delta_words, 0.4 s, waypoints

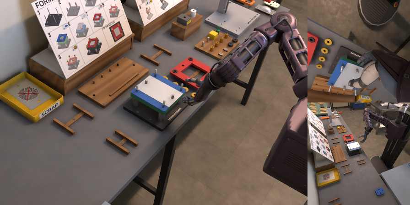R 237 944 1068, -68 39 61, 11 89 -44, 53, tips 12 7 104, 18 72 105, 3 72 105, -10 72 102, -23 74 92. Base. Camera 1080, 8 69 72, 99 -11 0

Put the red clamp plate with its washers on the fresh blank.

R left 23 up 23 away 12 tipnear 39 cw 28 tipleft 7 open 1t500499500i500501500m500500500r500501500l500500500 B500500500
